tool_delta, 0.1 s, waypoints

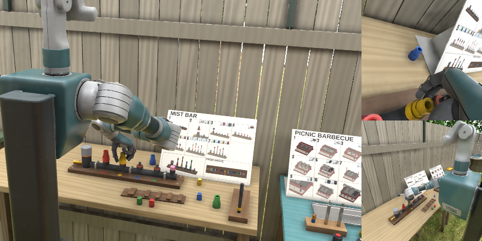R -225 660 1481, 0 100 0, 84 0 55, 37, tips 15 21 124, 24 73 125, 6 72 125, -10 40 66, -22 39 59. Base. Camera 745, 2 30 95, 100 -5 0

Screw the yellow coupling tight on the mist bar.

R500501499500500459501t500500500i500500500m500500500r500500501l500500500 B500499500
